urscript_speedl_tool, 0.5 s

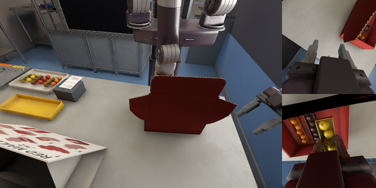R 86 407 399, 0 100 1, -100 -1 6, 37. L 363 358 252, -58 80 -12, -23 -2 97, 60. Base. Camera 527, 0 68 74, 100 0 0

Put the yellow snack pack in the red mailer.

speedl(in_tool([0.001, 0.000, -0.001, 0.00, 0.01, 0.01]), a=5) # right
rq_move(174) # right
speedl(in_tool([0.001, 0.001, 0.000, 0.00, 0.00, 0.00]), a=5) # left
rq_move(92) # left
set_base([0.000, 0.000, 0.000])
